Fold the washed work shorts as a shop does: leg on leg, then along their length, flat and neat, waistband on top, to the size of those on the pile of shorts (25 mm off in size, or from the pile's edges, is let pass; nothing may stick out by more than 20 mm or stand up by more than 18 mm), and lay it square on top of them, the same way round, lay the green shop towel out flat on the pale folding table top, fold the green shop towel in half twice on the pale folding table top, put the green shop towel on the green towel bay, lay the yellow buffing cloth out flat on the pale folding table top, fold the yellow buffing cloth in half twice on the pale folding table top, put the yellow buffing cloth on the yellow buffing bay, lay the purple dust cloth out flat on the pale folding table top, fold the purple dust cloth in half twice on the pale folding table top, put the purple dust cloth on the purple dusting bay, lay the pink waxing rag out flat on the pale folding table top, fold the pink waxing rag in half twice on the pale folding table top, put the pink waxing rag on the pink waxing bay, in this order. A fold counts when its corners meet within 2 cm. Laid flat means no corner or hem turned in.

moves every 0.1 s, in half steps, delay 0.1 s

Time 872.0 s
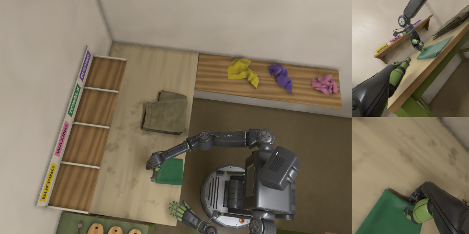C569 R481907314545589494412545513013t515527625i515567625m507543573r490540565l479539559e552848345 L521914253455585529570553453028t556396575i526359601m504347602r483355597l460377585e585855163

R481484508502500516500i500499500m500500501r500500501
R483472504502500522500
R486460503503500526500e503494549
R498454504503500528500
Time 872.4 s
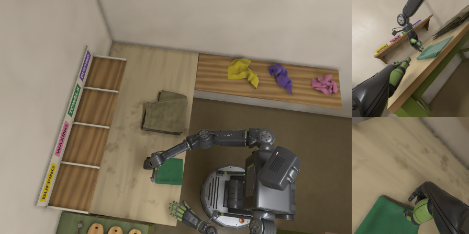C569 R476904315534594495407534514013t515527624i515567625m507543574r490540566l479539559e552847349 L521914253455585529570553453028t556396575i526359601m504347602r483355597l460377585e585855163

R511452507503500530500
R534448520503500530500
R555452532505500531500
R572458542505500531500
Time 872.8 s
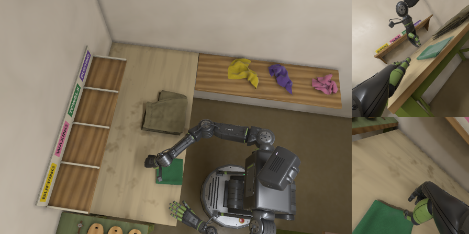C569 R478894317512599499402512514013t515527624i515567625m507543574r490540566l479539559e555847365 L521914253455585529570553453028t556396575i526359601m504347602r483355597l460377585e585855163

R578466546503500528500
R572482544503498528500
R564494541503494528500
R563502537503492526500
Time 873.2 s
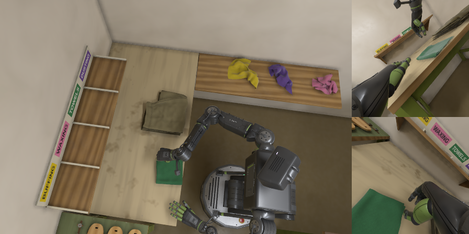C569 R492887326488599502402488514013t515527624i515567625m507543574r490540566l479539559e566849385 L521914253455585529570553453028t556396575i526359601m504347602r483355597l460377585e585855163

R561504536503492526500
R557508532501494526500
R551510527502494524500
R542510522502494518500
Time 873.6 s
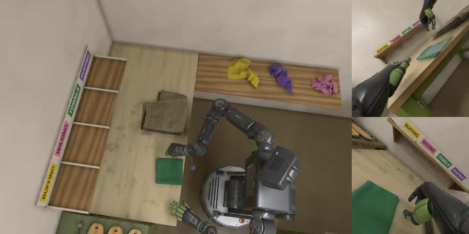C569 R504888333468595503406468509013t515527624i515567625m507543574r490540566l479539559e579853398 L521914253455585529570553453028t556396575i526359601m504347602r483355597l460377585e585855163

R530508519503496512500
R517504512501498508500
hold
hold
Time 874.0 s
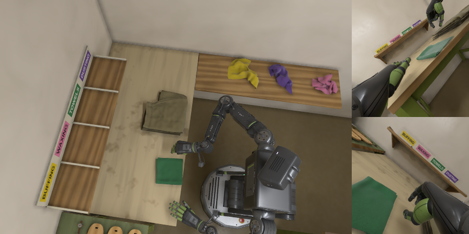C569 R510890337458591503410457505013t515527624i515567625m507543574r490540566l479539559e588856404 L521914253455585529570553453028t556396575i526359601m504347602r483355597l460377585e585855163

hold
R497500490499500494500t500488500i500512500 L516494506504498500500
R490502479499500488500 L533492513510496503500
R482508462500500482500 L550492525516492506500
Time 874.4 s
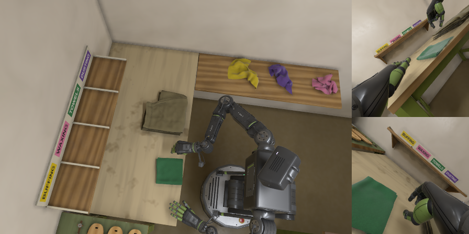C569 R509890336459591502409459505017t515524624i515569625m507543574r490540566l479539559e587856403 L522913254455584530571554454028t556396575i526359601m504347602r483355597l460377585e586855163

R479514450498500476500 L559492534521490506500e513532509
R477520449499500472500 L552494541525490509500
R478522458499500474500 L540498546523490508500
R482528460498502476500 L527502555521490508500
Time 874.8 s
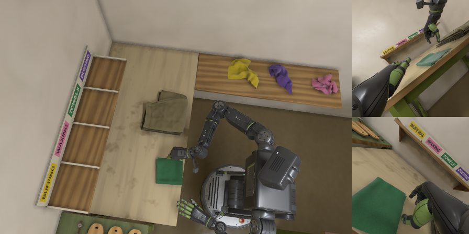C569 R505894327475597502403475506031t515515624i515579625m507543574r490540566l479539559e576856394 L532912260449577539570563467028t556396575i526359601m504347602r483355597l460377585e589862164

R486530462498502478500 L518504562521492510500
R487536467498502480500e470504459 L513506568521494512500e499574554
R489538471498502482500 L513508568519494512500
R490534479499502486500 L513510554515496508500
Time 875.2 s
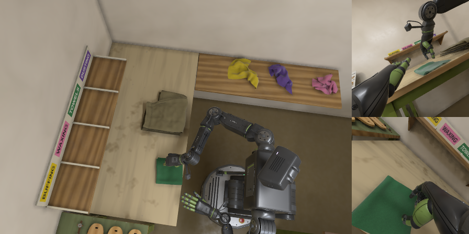C569 R502901319492600501401492507031t515515624i515579625m507543574r490540566l479539559e568857384 L536913274441566547567572483028t556396575i526359601m504347602r483355597l460377585e589878174

R493526485499502490500 L512510537512496505500
R499512494 L506504521
hold
L502498500
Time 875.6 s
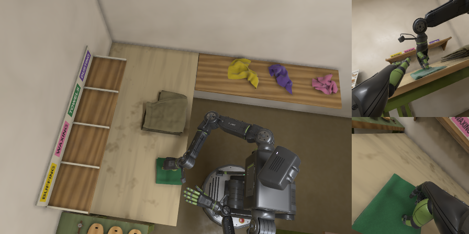C569 R501907315501600500400501508031t515515624i515579625m507543574r490540566l479539559e566859379 L538914282437559550564576491028t556396575i526359601m504347602r483355597l460377585e591887182

hold
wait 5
Lt504502501i500499498m500501502
Lt517516509i496507507m500518515r500509509l500501502
Lt522543527i492520516m500572521r502546523l502517513
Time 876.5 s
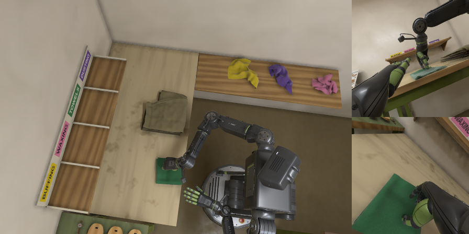C569 R501907315500600500400500508031t515515624i515579625m507543574r490540566l479539559e566859379 L538914282437559550564576491028t557397575i526360601m504347602r483355597l460377585e591887182

Lt504571542i491529519m501601488r505590506l510560515
Lt463587541i493526514m502582458r506589465l518579485
Lt440575523m502536457r505554450l514558461
Ll512522465
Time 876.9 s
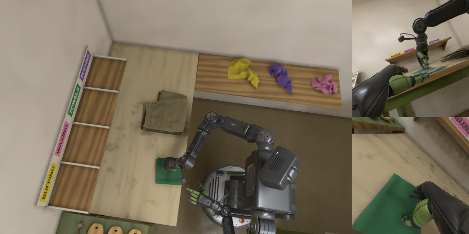C569 R501907315500600500400500508031t515515624i515579625m507543574r490540566l479539559e566859379 L538914282437559550564576491031t565466618i516390622m505449598r488445604l467440599e591887182

Lt476521497m500502493l505502485
Lt491507498m500500495r500500494l502500494
Ll501500495
Lr500500498l500500498
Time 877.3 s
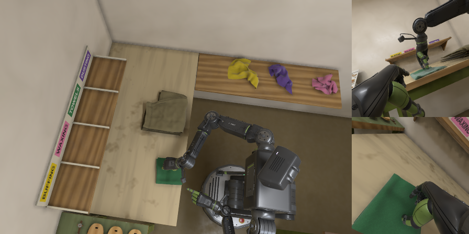C569 R501907315500600500400500508031t515515624i515579625m507543574r490540566l479539559e566859379 L538914282437559550564576491069t517511623i515399625m506457576r490460569l479461563e591887182

L502498500r500500499l500500499
hold
R502500500
R502502500
hold
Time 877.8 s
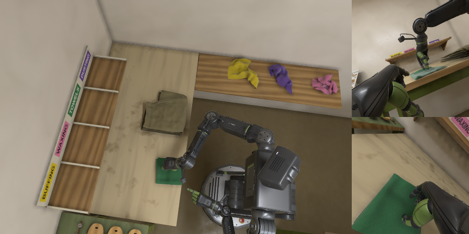C569 R501907315500600500400500508031t515515624i515579625m507543574r490540566l479539559e566859379 L538914282437559550564576491069t515512623i515399625m506456574r490460566l479461560e591887182

R502500500
R502500500
R502502500
hold
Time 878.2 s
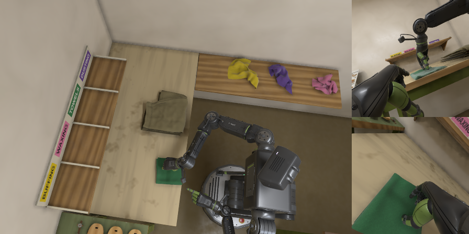C569 R501908315500600500400500508031t515515624i515579625m507543574r490540566l479539559e566859379 L538914282437559550564576491069t515512623i515399625m506456574r490460566l479461560e591887182

R504502498
R511500495500504500500
R515500491
R517500490500506500500
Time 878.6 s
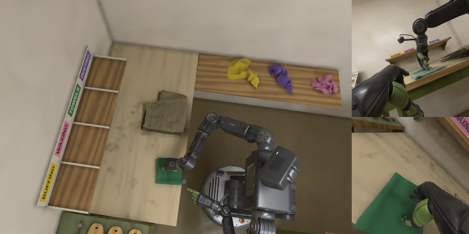C569 R502908314500600500400500510031t515515624i515579625m507543574r490540566l479539559e566860379 L538914282437559550564576491069t515512623i515399625m506456574r490460566l479461560e591887182

R517502490500506500500
R517502492500506500500
R515500491500504500500
R515500491500504500500
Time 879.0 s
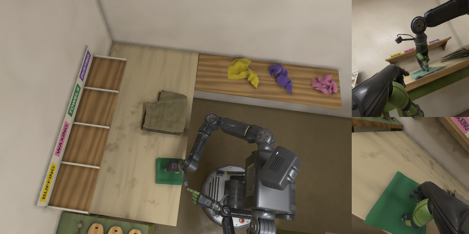C569 R505909312500600500401500514031t515515624i515579625m507543574r490540566l479539559e566861377 L538914282437559550564576491069t515512623i515399625m506456574r490460566l479461560e591887182

R515502491500506500500
R517502492500506500500
R513502493
hold
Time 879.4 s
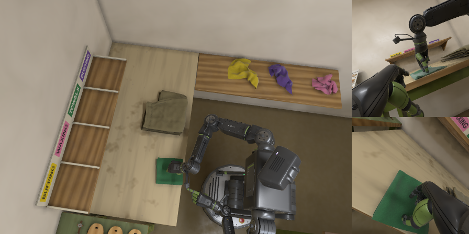C569 R508910310500600500402500517031t515515624i515579625m507543574r490540566l479539559e566863376 L538914282437559550564576491069t515512623i515399625m506456574r490460566l479461560e591887182

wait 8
Rt501499501
hold
hold
hold
hold
hold
hold
Rt500499499
hold
Rt500498499
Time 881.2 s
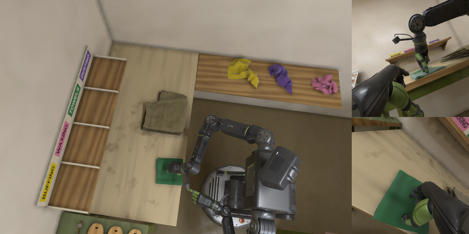C569 R508910310501600500402501517031t515515625i515579625m507543574r490540566l479539559e566863376 L538914282437559550564576491069t515512623i515399625m506456574r490460566l479461560e591887182

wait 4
Rt501499501
hold
hold
hold
Rt500500501
hold
hold
Rt500500499
hold
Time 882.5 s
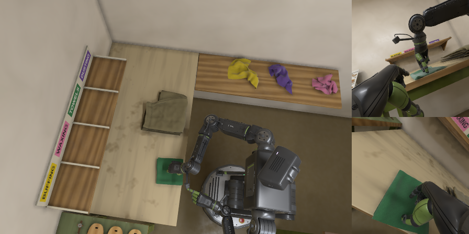C569 R508910310501600500402501517031t515515625i515579625m507543574r490540566l479539559e566863376 L538914282437559550564576491069t515512623i515399625m506456574r490460566l479461560e591887182

hold
hold
hold
R502500500
hold
R502502500
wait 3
R502502502
hold
R504502500500502500500i499500500
R508502497500504500500
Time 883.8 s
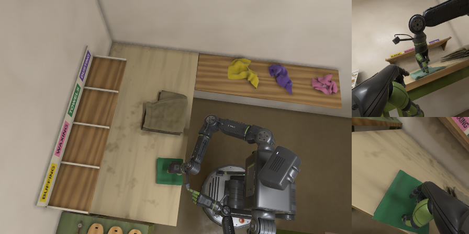C569 R508910310501600500402501517031t515514624i515579625m507543574r490540566l479539559e566863376 L538914282437559550564576491069t515512623i515399625m506456574r490460566l479461560e591887182

R513502493500504500500
R517502492500504500500t501499501
R519502492500506500500
R519502494500506500500t501498501
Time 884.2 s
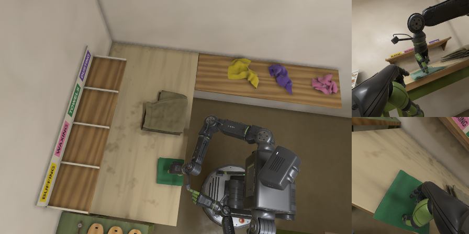C569 R510910309501600500402501521030t515516624i514579625m507543574r490540566l479539559e566864374 L538914282437559550564576491069t515512623i515399625m506456574r490460566l479461560e591887182

R517504494500506500500i501499500
R517504492t501497500
R519502492500504500500t501496500
R519502492500506500500
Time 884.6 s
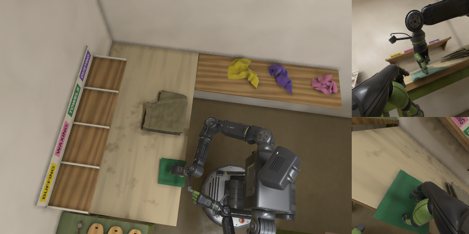C569 R513910307501600499403501524029t515517625i515579625m507543574r490540566l479539559e565865373 L538914282437559550564576491069t515512623i515399625m506456574r490460566l479461560e591887182

R515502493502506502500t501497500i500500501
R511502495
hold
Rt500501500
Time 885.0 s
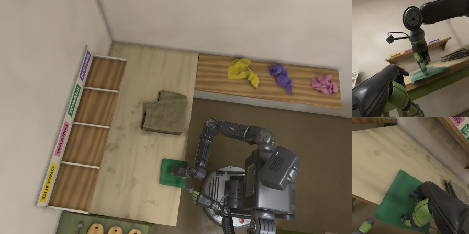C569 R515910306500600500404500528033t516513625i515580626m507543574r490540566l479539559e565866372 L538914282437559550564576491069t515512623i515399625m506456574r490460566l479461560e591887182

Ri501497500
R502502500498500498500t499502500
Ri500497499
Ri501497499
hold
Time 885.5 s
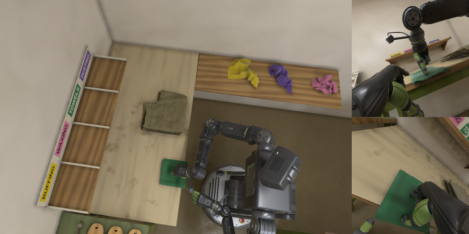C569 R516910306500600500404500528032t515514625i515579626m507543574r490540566l479539559e565866372 L538914282437559550564576491069t515512623i515399625m506456574r490460566l479461560e591887182

hold
Ri500498500
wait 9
Ri500498501
hold
hold
hold
hold
hold
Ri501499499
hold
hold
